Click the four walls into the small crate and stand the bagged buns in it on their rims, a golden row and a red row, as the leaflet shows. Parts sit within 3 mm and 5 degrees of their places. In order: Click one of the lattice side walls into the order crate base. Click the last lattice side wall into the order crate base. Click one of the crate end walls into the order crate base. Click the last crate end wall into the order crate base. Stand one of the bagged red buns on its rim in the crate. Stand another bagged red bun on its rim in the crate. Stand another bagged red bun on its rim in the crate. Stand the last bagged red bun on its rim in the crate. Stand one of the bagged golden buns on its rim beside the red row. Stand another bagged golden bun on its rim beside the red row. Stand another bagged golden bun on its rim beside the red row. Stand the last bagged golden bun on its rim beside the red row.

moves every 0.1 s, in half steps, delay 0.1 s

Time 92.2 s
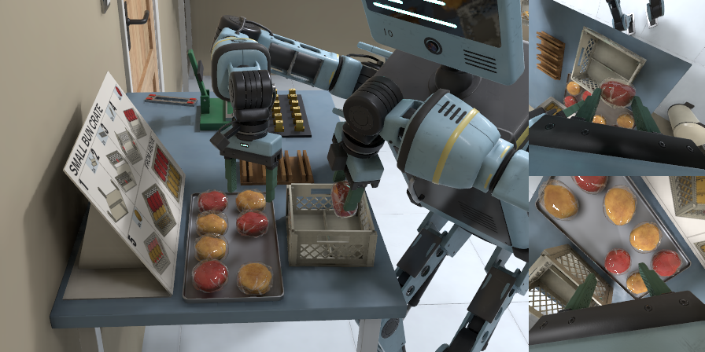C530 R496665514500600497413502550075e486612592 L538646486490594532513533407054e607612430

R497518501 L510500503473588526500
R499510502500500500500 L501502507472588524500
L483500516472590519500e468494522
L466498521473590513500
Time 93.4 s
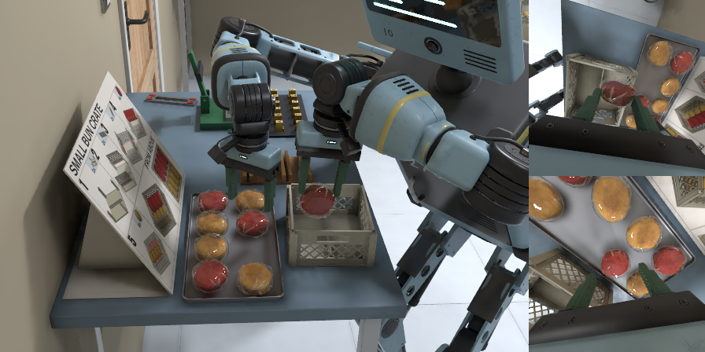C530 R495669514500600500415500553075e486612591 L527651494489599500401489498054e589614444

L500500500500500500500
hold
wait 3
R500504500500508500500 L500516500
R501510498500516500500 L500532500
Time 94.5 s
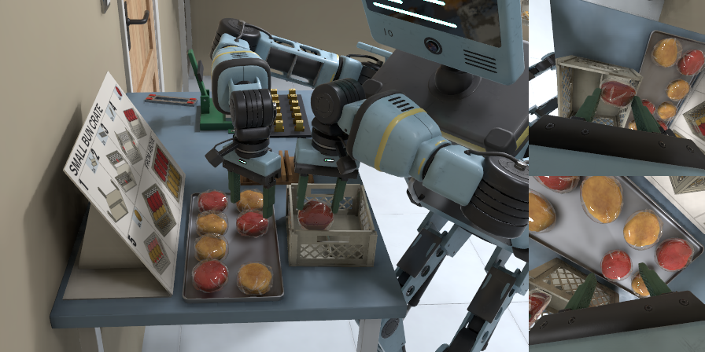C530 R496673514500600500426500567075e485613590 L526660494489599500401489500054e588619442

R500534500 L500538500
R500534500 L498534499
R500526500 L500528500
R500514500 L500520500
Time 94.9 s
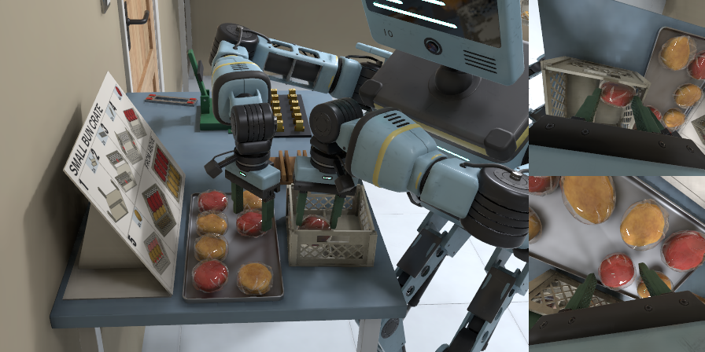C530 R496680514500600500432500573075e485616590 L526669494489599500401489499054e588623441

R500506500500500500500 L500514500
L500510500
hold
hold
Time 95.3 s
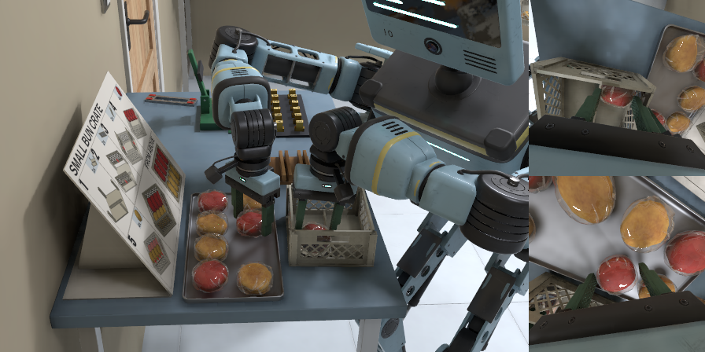C530 R496682514500600500432500573075e484617589 L526673494489599500401489500054e588625441

hold
hold
hold
hold
hold
hold
L498502499
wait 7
L499500502500500500504
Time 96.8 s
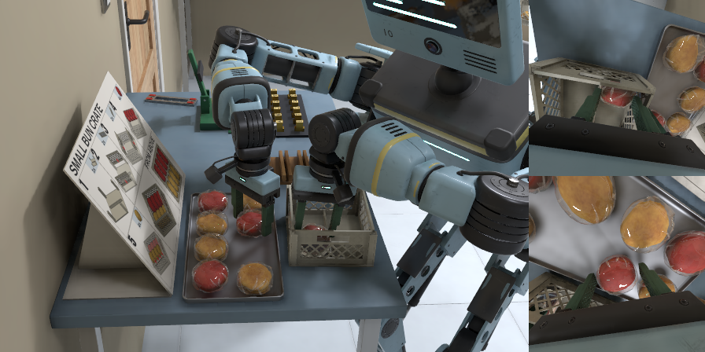C530 R496682514500600500432500573075e484617589 L526673494489599500401489500054e588625441

hold
R500500500500500500497 L500496500
L501490498
R500500500500500500497 L501480498
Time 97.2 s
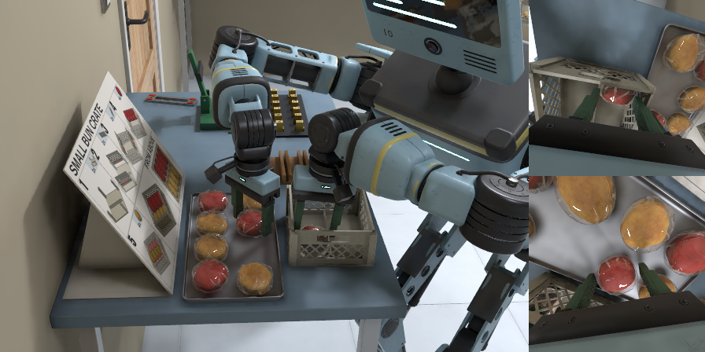C530 R496682514500600500432500573072e484617589 L526673494489599500401489500058e587625441

L500466500
R500500500500500500497 L504450500503494499500
L514434499507484499500
R500500500500500500497 L530438495512462499509
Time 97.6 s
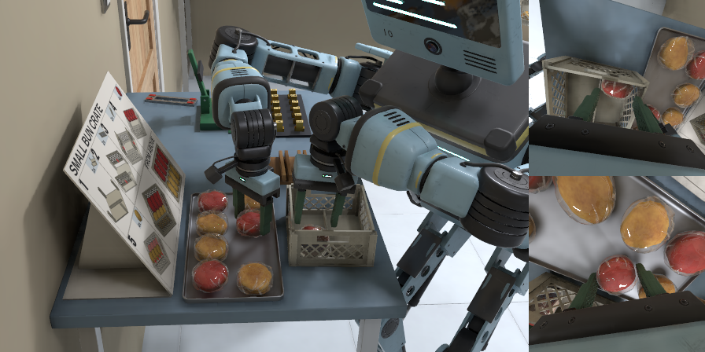C530 R496682514500600500432500573066e484617589 L526665494489599501401489498058e588621441

L548458494520436497500
R500490500500500500497 L558474492525418495500e553486460
R501476498 L558478492528410494500e561486458
R501452498497496501497 L548478494528408490500e554488465
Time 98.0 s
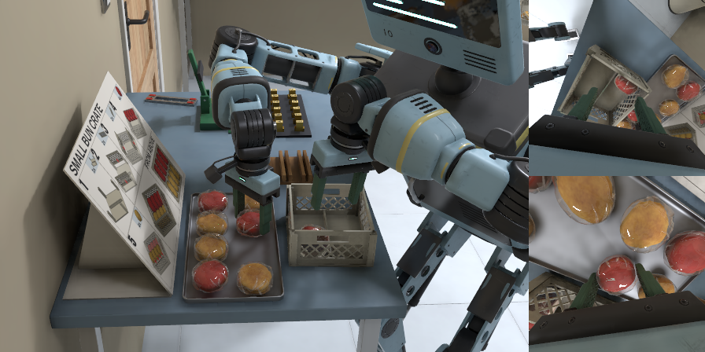C530 R496682514500600500432500573064e484617589 L536655493488599509411494455067e596617435

R502428496490488502500e509468516 L531480494529408484500e539492478
R504428493483476502500 L512484495527410478500e524492488
R505448487473462504500 L496486495527410474500e514492494
R507468483468454506497 L484486496529412470500e508494498
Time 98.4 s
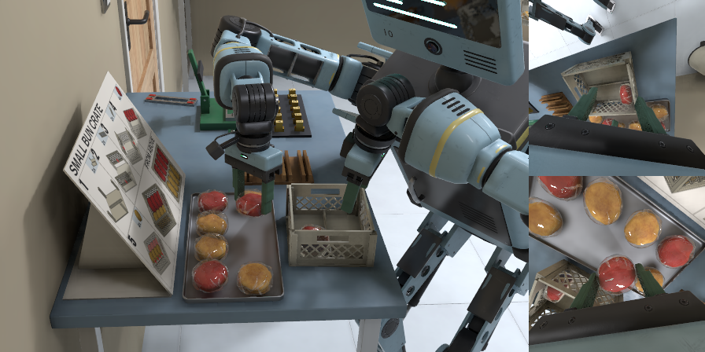C530 R497668513499600493425504566064e486612593 L543651492488597522461516409067e606615430

R507476483466452505500 L477486497530412468500
R508480484466450505500 L471488496528412468500
R509478482463450505500 L465486497529414466500
R511476483463450505500 L458488498532416465500
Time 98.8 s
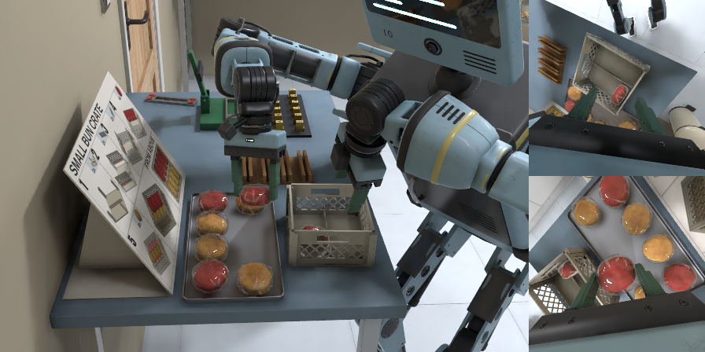C530 R498662509502595468406513533064e485616603 L538648491491593536531537412067e606614430

R513476484463450505500 L453488495532416465500
R513476484464450504500e500526534 L449488493530416464500
R515474485466450505500 L448486495532416465500
R514474487465452506500 L448488495532416465500e497488505
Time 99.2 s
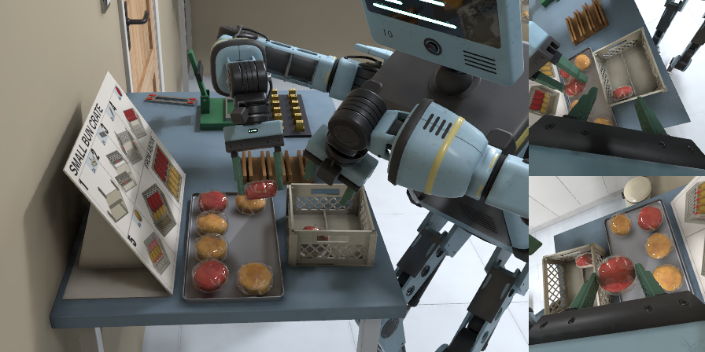C530 R501657505515583447401513491064e485623611 L528645490487585551584536460067e604614431

R514478487466454505500 L449488493532418465500e499484506
R514488482471462503500 L451490494528424468500
R516506474481474501500 L455496499524436472500
R516512474490486502500 L461508509519452481500
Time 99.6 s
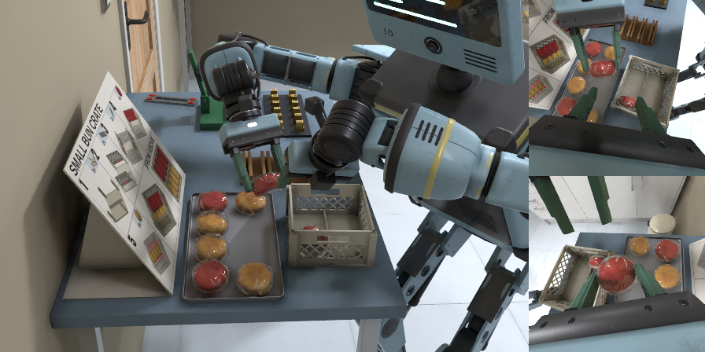C530 R504653502532570436410503458064e484628613 L517643489475577558596513524067e604611432

R512512481 L469526520511472488500
R507508490 L477534526506486494500
R502504496500500500500 L482532526
R500502500 L490520519
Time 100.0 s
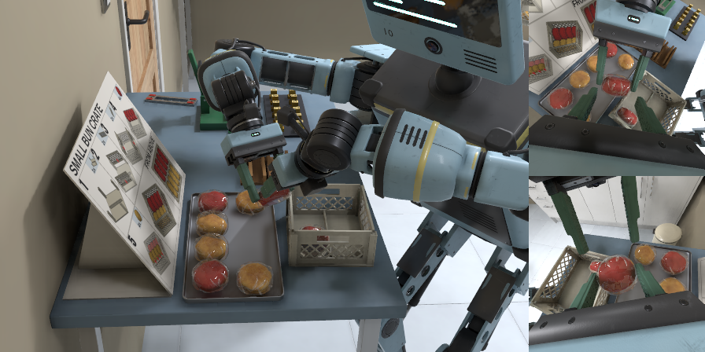C530 R507655498536567435412500452064e483630610 L510647492468575559588500548067e600611435

L498508508
hold
L500500500
hold
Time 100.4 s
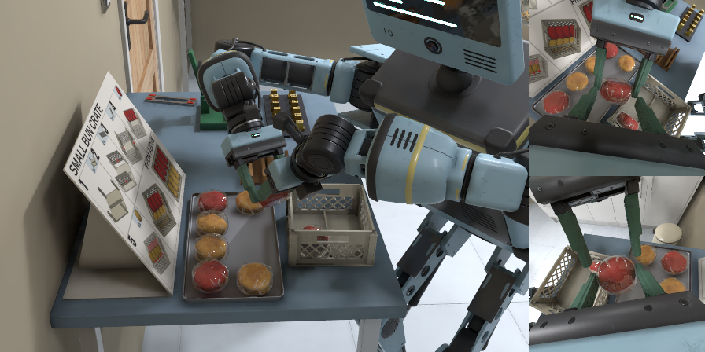C530 R507655498536567435412500452064e483630610 L509650495468574559587500548067e599612436

hold
hold
hold
L498506504
L495512504
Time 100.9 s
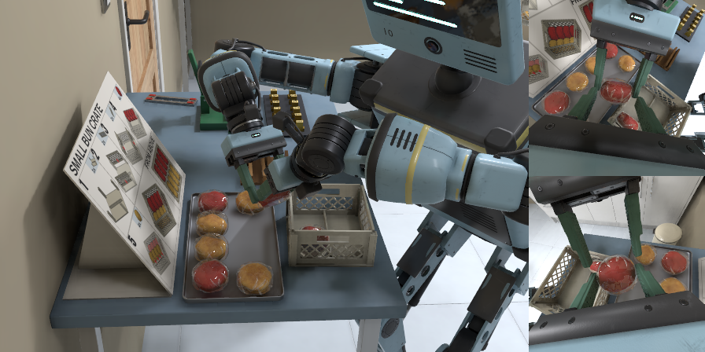C530 R507655498536567435412500452064e483630610 L509650495468574559587500548067e599612436

L494512506
L495508504
L498504504
hold
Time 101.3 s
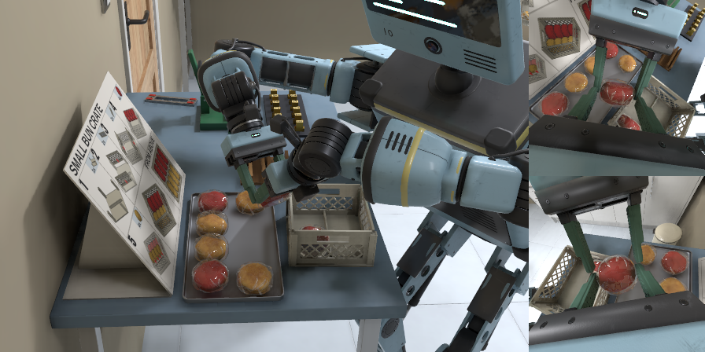C530 R507655498536567435412500452064e483630610 L508652496468574559588500548067e597613436

hold
L500500500499500502497
hold
L500500500500500500497
hold
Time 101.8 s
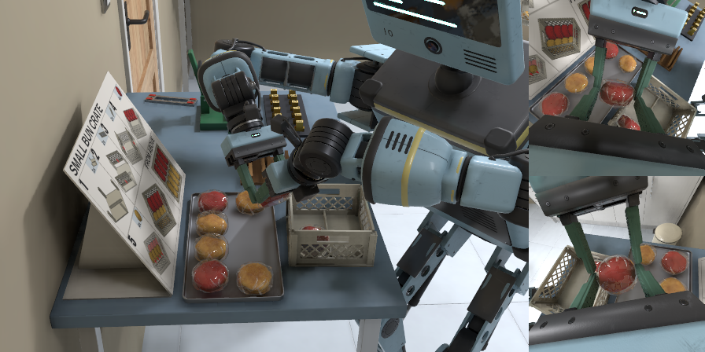C530 R507655498536567435412500452064e483630610 L508652496467574558588501548064e597613436

L500500500500500500497
hold
L500500500500500500497
hold
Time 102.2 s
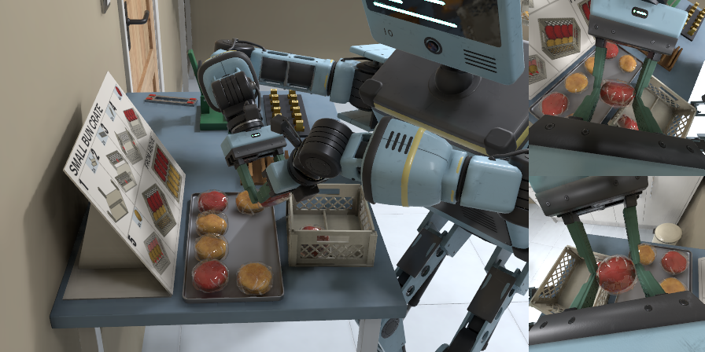C530 R507655498536567435412500452064e483630610 L508652496467574558588500548058e597613436

L500500500500500500497
hold
L500500500500500500497
hold
L500500500500500500497
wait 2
R500500500500500500511
hold
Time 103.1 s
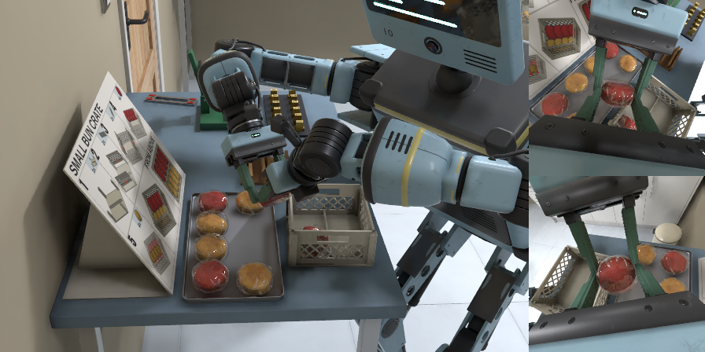C530 R507655498536567435412500452066e483630610 L508652496467574558588500548054e597613436

hold
hold
R497494505 L503494495
R491486513 L507484486
R478476525503504499500 L517474480497510505500
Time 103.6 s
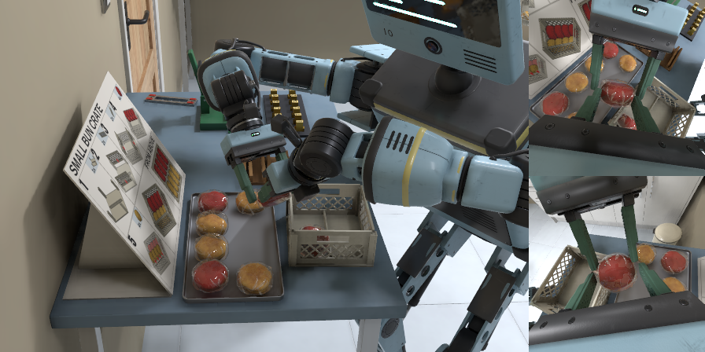C530 R506654499536567435412500452075e483630610 L508651495467574558588500548054e598613436

R460466538509510500500 L531470476490526511500
R441474539519522499500 L542476481483546520500
R428492530530536498500 L545488492476564528500
R425510514538542500500 L548500496470576532500
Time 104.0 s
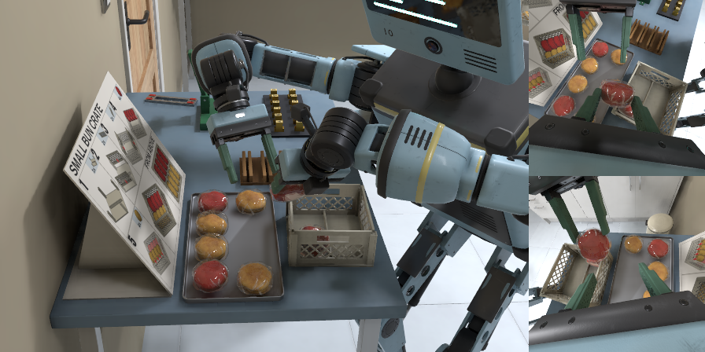C530 R496649506529573438407505463075e485628615 L515646491474577559596515524054e602612433

R428516500541546499500e498458456 L549504497468582535500
R436520484543546500500 L549502497468582535500
R451522465542546502500 L548502494468582535500
R468528440540546501500 L547504493468584535500
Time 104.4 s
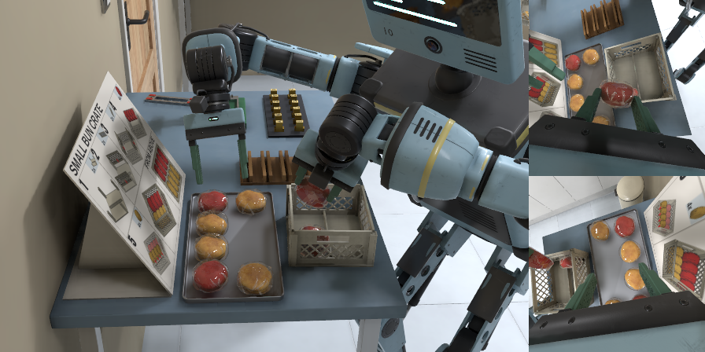C530 R481652505511590457401512499075e484620606 L526646490486585551584537460054e603614432

R486532420538544500500 L546502495468584535500
R497534408538542500500 L542500497468584535500e510492498
R505534405536540501500e543484342 L537500499469584533500e509490500
R509536410531536501500 L530498502470586532500e502494501
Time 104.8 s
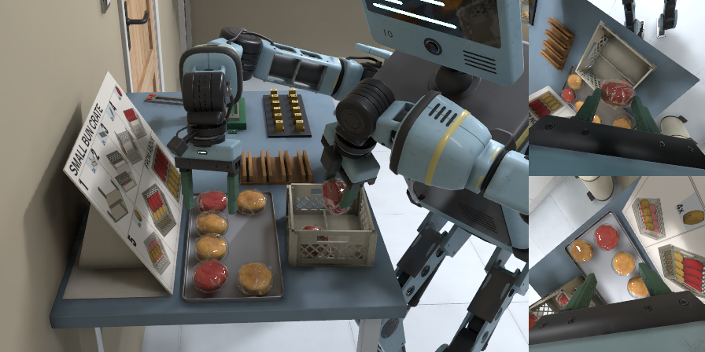C530 R478659488502598483406508534075e487614578 L536647489491593536530537412054e605613431

R509536419526530502500 L522498505471584530500e500496500
R508542438520522501500 L516500508473584526500e494500503
R506540467 L507500513473586524500e486500509
R502532492502502501500 L493498521473588522500e475498518
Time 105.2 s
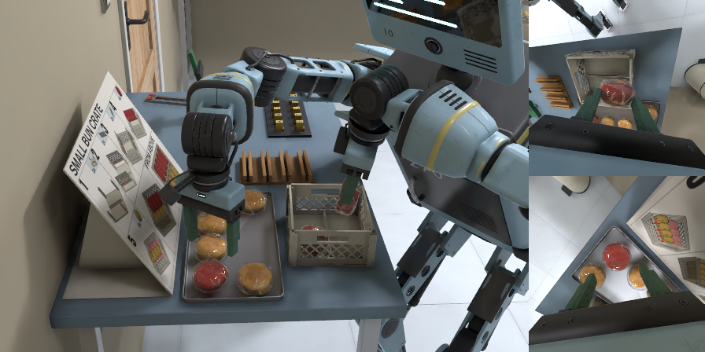C530 R479667473501600500415501553075e499616549 L540646490488597522464516408054e605613431

L474496532473590517500e455494533
R500504500 L460496538472590510500
L449498541474588507500
L450504539475580505500
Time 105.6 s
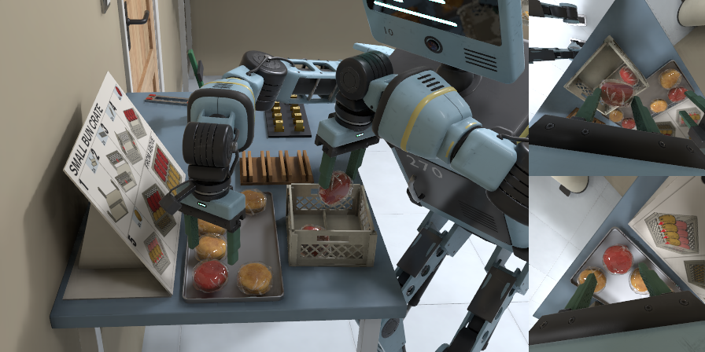C530 R480670473500600500415500553075e499617548 L534646497488599510413494451054e595611438

L459512530480564503500
L475520518486548501500
L488528505490532502500
L497526501495518502500
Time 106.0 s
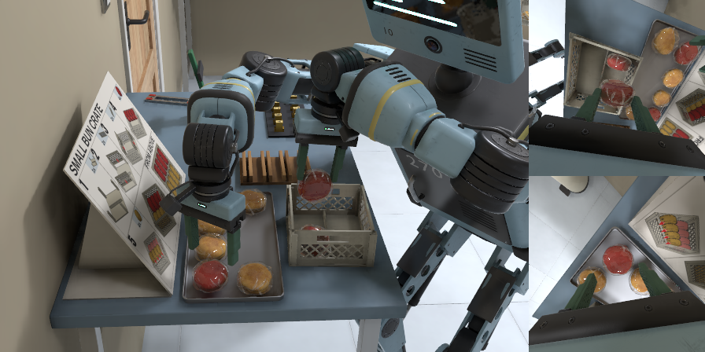C530 R480670473500600500415500553075e499618548 L526649503489599501401489495054e585612449

L500514500
hold
L500500500
hold
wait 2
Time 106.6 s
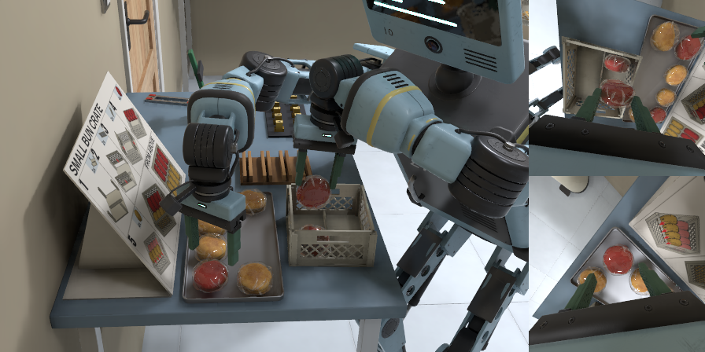C530 R480670473500600500415500553075e499617548 L526652503488599501401488500054e584614449

hold
R496510498500494500500 L501516503
R493522496500486500500 L503534504
R493534496500484500500 L503546504
R494540499500486500500 L503548504
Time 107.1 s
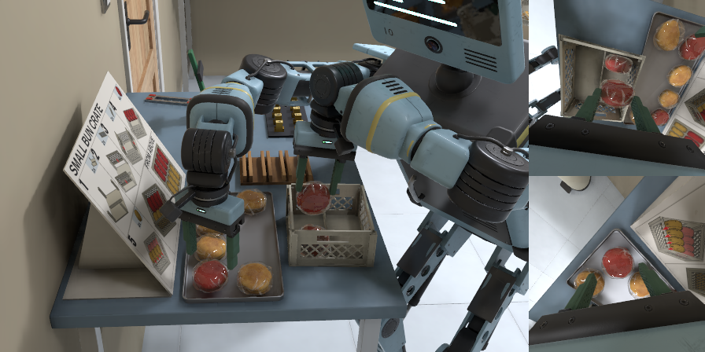C530 R479673472500600500412500547075e499619547 L526656504488599500401488500054e584616448

R496540500 L501546503500500500497
R497536501 L500542500
R500526500 L499538497
R500514500 L497536496
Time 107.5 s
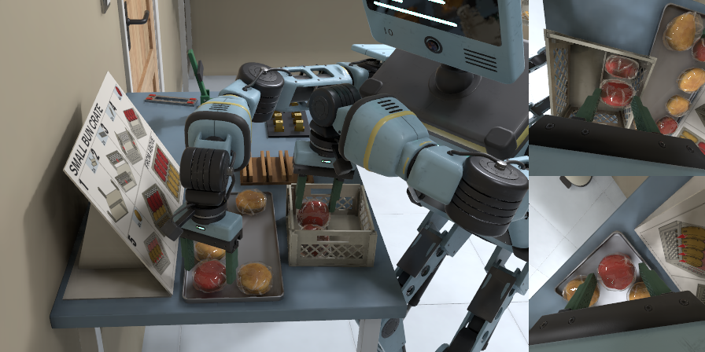C530 R478681472500600500410500543075e498623547 L526666504488599500401488500054e584621447

R500506500 L497528496
L499520497e502506496
L499514497e501502498
R502500501 L499508497e500500500
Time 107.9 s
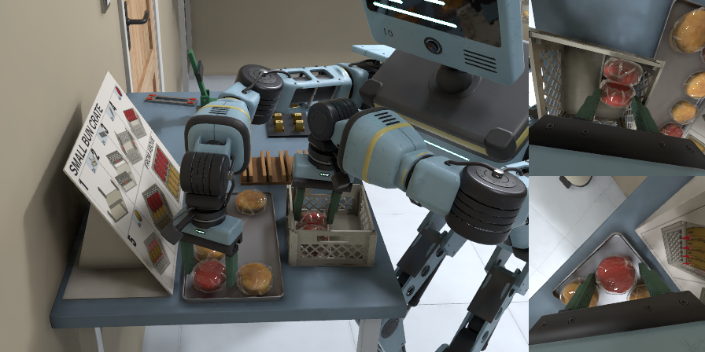C530 R478683472500600500410500543075e498624547 L526672503489599500401489500054e583624446

hold
hold
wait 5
L502500501500500500504
hold
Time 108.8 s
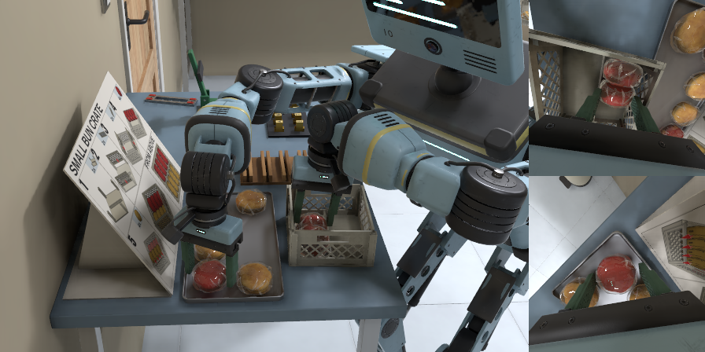C530 R478682472500600500410500543075e497624547 L526673503489599500401489500054e584624446

R501500498500500500497 L500498500
L500492500
R500500500500500500497 L500480500
L500464500
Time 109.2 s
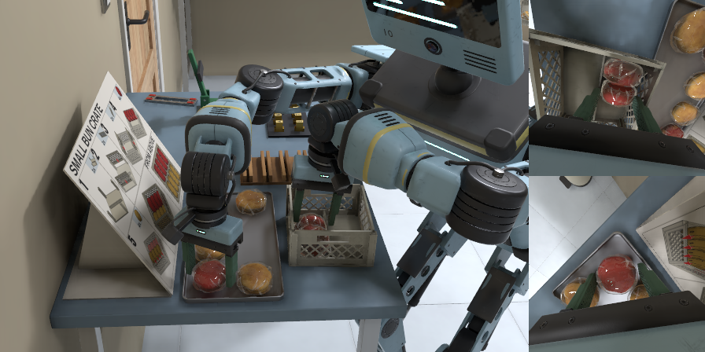C530 R478682472500600500410500543072e498624547 L526672503489599500401489500058e584624446

R499500502500500500497 L502448496503494499500
R500500500 L505432491505482498500
R500500500500500500497 L509436478512460499509
L518458466520436497500
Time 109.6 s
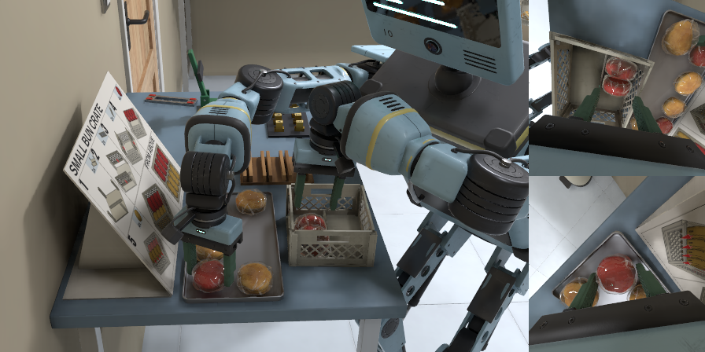C530 R478682472500600500410500543066e497624547 L527661502489599502401489493058e585619446

R501492498500500500497 L522476458525420495500
R501478498 L522480455528412494500
R505454503497496501497 L517480459528408490500e547494462
R509428509491490500500 L511480467527408483500e535490476
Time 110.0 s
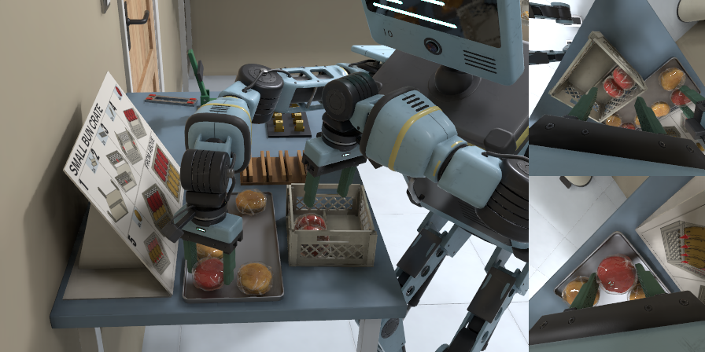C530 R478680472500600500410500543064e498624547 L531654494488598513420498440067e594618437

R515426519482482500500 L501482478526412480500e524492485
R524448531473472499500 L494486486526418477500
R532464537465466497500 L489486490525420475500
R539470546461460497500 L486488493527418471500
